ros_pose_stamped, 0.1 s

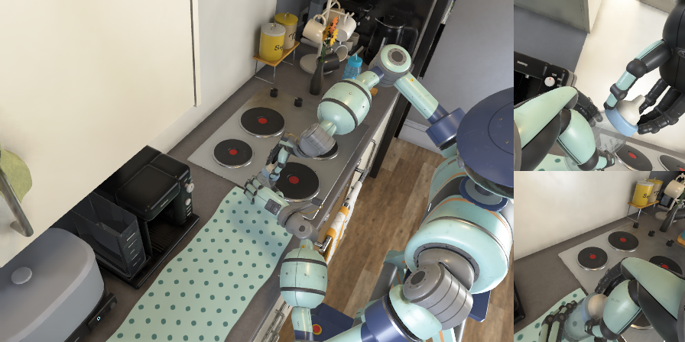R 551 -23 1114, 27 39 -88, 53 -82 -20, 45, tips 16 18 124, 22 76 125, 4 79 125, -12 72 122. L 561 -1 1061, 55 -72 -42, -82 -38 -42, 52, tips 15 -13 124, 21 -80 126, 4 -80 125, -13 -79 121. Camera 218 770 1985, 30 -63 -72, -86 -50 7
right_pose: {position: {x: 0.5512, y: -0.0229, z: 1.1138}, orientation: {x: -0.936, y: -0.253, z: -0.189, w: 0.156}}
right_gripper: {position: 0.0447}
right_thumb: {thumb_x: 0.0158, thumb_y: 0.0178, thumb_z: 0.1242}
right_index: {index_x: 0.0216, index_y: 0.0763, index_z: 0.1255}
right_middle: {middle_x: 0.0036, middle_y: 0.0787, middle_z: 0.1253}
right_ring: {ring_x: -0.0124, ring_y: 0.0715, ring_z: 0.1218}
left_pose: {position: {x: 0.5610, y: -0.0010, z: 1.0610}, orientation: {x: 0.644, y: -0.543, z: 0.527, w: 0.117}}
left_gripper: {position: 0.0516}
left_thumb: {thumb_x: 0.0150, thumb_y: -0.0135, thumb_z: 0.1243}
left_index: {index_x: 0.0206, index_y: -0.0802, index_z: 0.1255}
left_middle: {middle_x: 0.0038, middle_y: -0.0800, middle_z: 0.1253}
left_ring: {ring_x: -0.0127, ring_y: -0.0792, ring_z: 0.1215}

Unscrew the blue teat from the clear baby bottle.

right_pose: {position: {x: 0.5508, y: -0.0227, z: 1.1140}, orientation: {x: -0.916, y: -0.318, z: -0.199, w: 0.141}}
right_gripper: {position: 0.0301}
right_thumb: {thumb_x: 0.0178, thumb_y: 0.0508, thumb_z: 0.1152}
right_index: {index_x: 0.0206, index_y: 0.0543, index_z: 0.1205}
right_middle: {middle_x: 0.0048, middle_y: 0.0649, middle_z: 0.1223}
right_ring: {ring_x: -0.0124, ring_y: 0.0667, ring_z: 0.1208}
left_pose: {position: {x: 0.5606, y: -0.0006, z: 1.0616}, orientation: {x: 0.644, y: -0.542, z: 0.527, w: 0.118}}
left_gripper: {position: 0.0370}
left_thumb: {thumb_x: 0.0180, thumb_y: -0.0595, thumb_z: 0.1083}
left_index: {index_x: 0.0205, index_y: -0.0541, index_z: 0.1203}
left_middle: {middle_x: 0.0043, middle_y: -0.0659, middle_z: 0.1222}
left_ring: {ring_x: -0.0123, ring_y: -0.0724, ring_z: 0.1205}
